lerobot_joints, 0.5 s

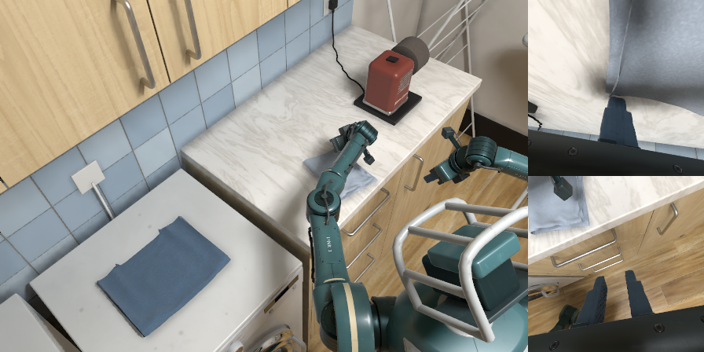R joints 99 40 -79 107 -95 80 34, 501 -93 1029, 39 27 -88, 56 -83 0, 26. L joints 90 5 -91 38 57 -69 -116, 741 139 931, 57 25 -78, -40 92 -1, 0. Torso joints 323. Camera -328 339 2069, 64 4 -77, -2 -100 -7
{"right_j1.pos": 98.8, "right_j2.pos": 40.0, "right_j3.pos": -79.5, "right_j4.pos": 107.1, "right_j5.pos": -94.6, "right_j6.pos": 79.9, "right_j7.pos": 34.2, "right_grip.pos": 23, "left_j1.pos": 90.0, "left_j2.pos": 5.0, "left_j3.pos": -91.3, "left_j4.pos": 38.3, "left_j5.pos": 57.3, "left_j6.pos": -69.3, "left_j7.pos": -116.2, "left_grip.pos": 0, "t1.pos": 322.7}

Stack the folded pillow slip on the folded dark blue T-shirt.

{"right_j1.pos": 99.2, "right_j2.pos": 39.9, "right_j3.pos": -79.2, "right_j4.pos": 106.8, "right_j5.pos": -94.2, "right_j6.pos": 80.3, "right_j7.pos": 34.1, "right_grip.pos": 23, "left_j1.pos": 92.2, "left_j2.pos": 12.6, "left_j3.pos": -87.7, "left_j4.pos": 48.2, "left_j5.pos": 65.6, "left_j6.pos": -74.9, "left_j7.pos": -103.2, "left_grip.pos": 0, "t1.pos": 318.7}
